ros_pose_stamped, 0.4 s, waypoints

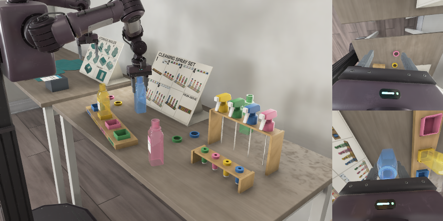R 522 -96 149, 0 0 -100, -96 27 0, 50. L 478 347 236, 0 0 -100, 98 -17 0, 80. Base. Camera -292 -1340 679, 57 72 -40, 79 -62 0
right_pose: {position: {x: 0.5223, y: -0.0959, z: 0.1486}, orientation: {x: 0.606, y: -0.795, z: -0.002, w: 0.001}}
right_gripper: {position: 0.0496}
left_pose: {position: {x: 0.4776, y: 0.3470, z: 0.2364}, orientation: {x: 0.766, y: 0.643, z: 0.000, w: 0.001}}
left_gripper: {position: 0.0800}
base: {forward: 0.0000, left: 0.0000, turn_left: 0.000}

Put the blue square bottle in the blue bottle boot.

right_pose: {position: {x: 0.5078, y: -0.0570, z: 0.1596}, orientation: {x: 0.806, y: -0.592, z: -0.001, w: -0.001}}
right_gripper: {position: 0.0397}
left_pose: {position: {x: 0.4774, y: 0.3468, z: 0.2363}, orientation: {x: 0.766, y: 0.643, z: 0.001, w: 0.001}}
base: {forward: 0.0000, left: 0.0001, turn_left: 0.000}
